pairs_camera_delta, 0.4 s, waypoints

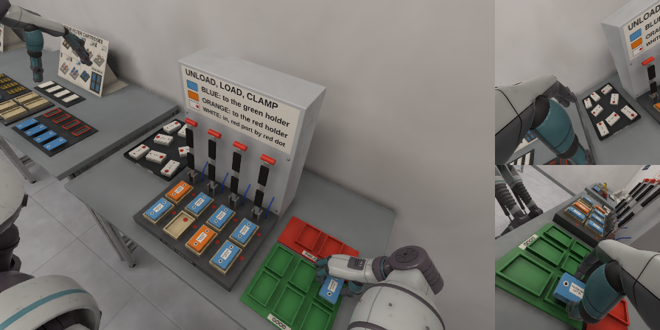R 253 355 757, -6 70 71, -83 -43 35, 45, tips 21 25 153, 29 90 154, 6 91 154. L -536 -283 744, -6 71 70, -54 57 -62, 119, tips 21 14 152, 30 -130 154, 6 -130 154. Base. Camera 795, 6 -71 -70

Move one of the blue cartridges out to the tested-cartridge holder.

R: position x=-1 y=+3 z=+4 rotation rx=-0.2 ry=+0.3 rz=-0.3 grip=-15 thumb thumb_x=+1 thumb_y=+17 thumb_z=-3 index index_x=+0 index_y=-11 index_z=-2 middle middle_x=+0 middle_y=-6 middle_z=-2 | L: position x=+0 y=+0 z=+0 | base forward=+0 left=+0 turn_left=+0.0
